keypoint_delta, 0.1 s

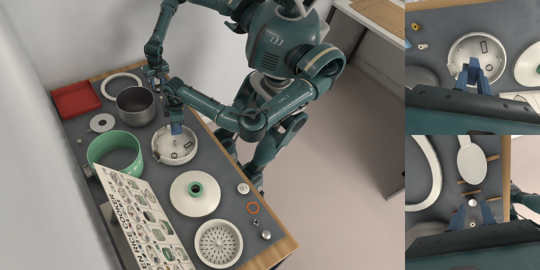R -168 995 1051, 0 100 0, 85 0 52, 34. L -61 922 745, 1 100 0, 22 0 -98, 21. Base. Camera 1046, 4 79 61, 100 -5 0

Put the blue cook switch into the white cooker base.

R500500500 L462503528498500522497500477 B500500500
